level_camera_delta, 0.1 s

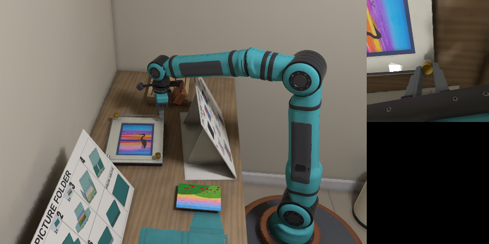R -58 944 1268, 1 100 0, -17 0 98, 21. Base. Camera 1001, 3 61 79, 100 -4 0

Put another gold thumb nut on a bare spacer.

R498500499500543501479 B500500500
